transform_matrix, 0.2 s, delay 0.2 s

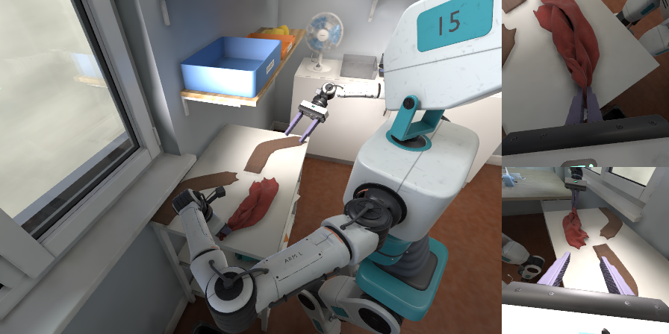R 493 -156 918, 6 84 -54, 100 -8 0, 70. L 429 331 801, -3 -41 -91, -100 7 0, 7. Base. Camera 6 631 1545, 52 -54 -66, -73 -68 -2
right matrix: 0.043 0.997 0.063 0.493 0.537 -0.076 0.840 -0.156 0.842 -0.002 -0.539 0.918; gripper: 0.070
left matrix: -0.060 -0.998 -0.029 0.429 -0.908 0.067 -0.413 0.331 0.414 0.001 -0.910 0.801; gripper: 0.007
base: 0.000 0.000 0.000

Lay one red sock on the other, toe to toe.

left matrix: -0.066 -0.997 -0.031 0.429 -0.907 0.073 -0.414 0.331 0.415 0.001 -0.910 0.798; gripper: 0.060
